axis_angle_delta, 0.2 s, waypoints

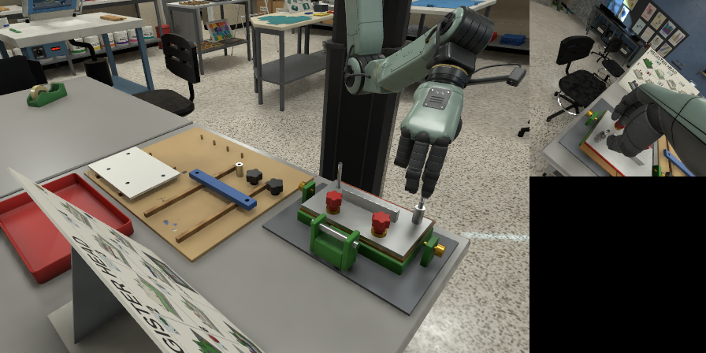R 520 309 1049, 7 -1 -100, 99 -9 7, 31, tips 19 31 149, 31 81 150, 8 82 150, -13 48 80. Base. Camera 1106 341 1399, -72 -45 -54, -51 86 -3

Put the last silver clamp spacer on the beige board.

position: 0.0 0.4 0.0; rotation: 0.89 -0.15 0.43 0.4; gripper: 3.2; thumb: 0.0 0.0 0.0; index: 0.0 0.0 0.0; middle: 0.0 0.0 0.0; ring: 0.0 0.0 0.0
